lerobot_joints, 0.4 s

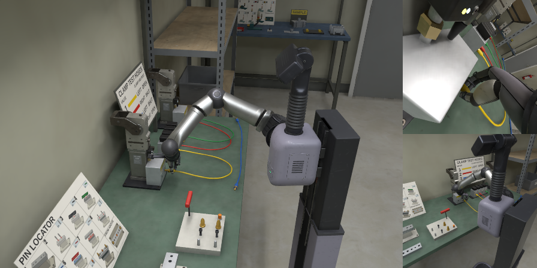R joints 115 29 40 89 96 87 -29, 506 -230 898, 1 0 -100, -22 -98 0, 10, tips 13 29 104, 20 51 105, 5 51 105, -8 36 47. Torso joints 768. Base. Camera 467 1251 1893, -5 -88 -48, -100 6 1
{"j1.pos": 114.9, "j2.pos": 28.9, "j3.pos": 39.9, "j4.pos": 89.0, "j5.pos": 96.2, "j6.pos": 87.5, "j7.pos": -28.5, "grip.pos": 12, "thumb_x.pos": 12.8, "thumb_y.pos": 28.6, "thumb_z.pos": 104.0, "index_x.pos": 19.5, "index_y.pos": 51.3, "index_z.pos": 105.0, "middle_x.pos": 5.5, "middle_y.pos": 50.7, "middle_z.pos": 104.7, "ring_x.pos": -8.4, "ring_y.pos": 35.9, "ring_z.pos": 47.1, "t1.pos": 768.3, "forward.pos": 0.0, "left.pos": 0.0, "turn_left.pos": 0.0}

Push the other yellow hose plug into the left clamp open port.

{"j1.pos": 113.9, "j2.pos": 27.9, "j3.pos": 40.2, "j4.pos": 85.9, "j5.pos": 96.4, "j6.pos": 87.5, "j7.pos": -30.3, "grip.pos": 0, "thumb_x.pos": 14.9, "thumb_y.pos": 47.7, "thumb_z.pos": 96.7, "index_x.pos": 18.1, "index_y.pos": 41.7, "index_z.pos": 101.5, "middle_x.pos": 4.5, "middle_y.pos": 42.2, "middle_z.pos": 100.3, "ring_x.pos": -8.4, "ring_y.pos": 36.0, "ring_z.pos": 47.0, "t1.pos": 768.3, "forward.pos": 0.0, "left.pos": -0.1, "turn_left.pos": 0.0}
